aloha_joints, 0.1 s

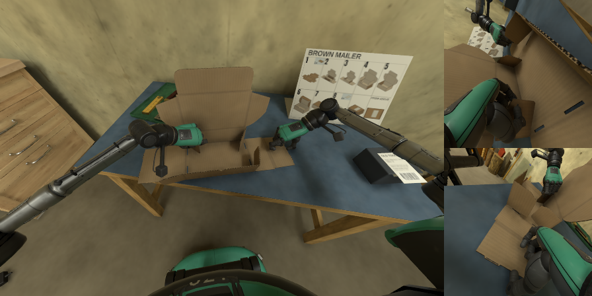R joints 51 61 -52 77 114 -76 -88, 480 -316 800, 0 9 -100, 2 100 9, 31, tips 16 15 107, 16 77 108, 6 44 74, -10 40 66, -21 39 60. L joints 49 40 -56 107 56 -48 -41, 520 26 840, 49 -4 -87, -8 99 -9, 0, tips 20 -41 101, 18 -58 108, 7 -45 61, -10 -43 56, -22 -42 51. Torso joints 232. Base. Head -9 43. Camera 137 -12 1278, 62 -11 -77, -15 -99 2
[0.847, 0.693, -0.977, 1.873, 0.982, -0.836, -0.711, 0.00, 0.020, -0.041, 0.101, 0.018, -0.058, 0.108, 0.007, -0.045, 0.061, -0.010, -0.043, 0.056, -0.022, -0.042, 0.051, 0.890, 1.073, -0.907, 1.342, 1.992, -1.323, -1.537, 0.32, 0.016, 0.015, 0.107, 0.016, 0.077, 0.108, 0.006, 0.044, 0.074, -0.010, 0.040, 0.066, -0.021, 0.039, 0.060, 0.232, 0.000, 0.000, 0.000, -0.150, 0.750]

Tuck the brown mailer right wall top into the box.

[0.836, 0.676, -0.999, 1.848, 0.973, -0.829, -0.723, 0.00, 0.020, -0.058, 0.094, 0.022, -0.039, 0.095, 0.007, -0.044, 0.063, -0.010, -0.043, 0.056, -0.022, -0.042, 0.050, 0.884, 1.063, -0.895, 1.320, 2.023, -1.335, -1.558, 0.27, 0.016, 0.019, 0.105, 0.016, 0.077, 0.108, 0.006, 0.044, 0.075, -0.010, 0.040, 0.066, -0.021, 0.039, 0.059, 0.231, 0.000, 0.000, 0.001, -0.149, 0.749]
